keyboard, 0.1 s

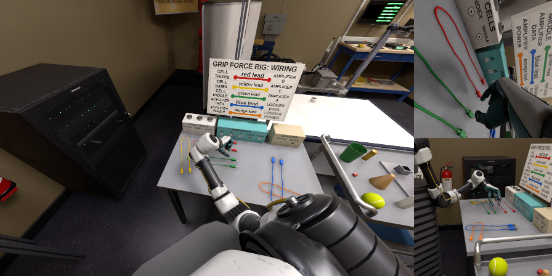R 120 596 478, 57 82 -9, 17 0 99, 13, tips 15 27 124, 15 67 125, 6 44 74, -10 41 66, -22 39 59. Base. Camera 650, 0 71 70, 100 0 0

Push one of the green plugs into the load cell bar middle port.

> d2 f1 s2
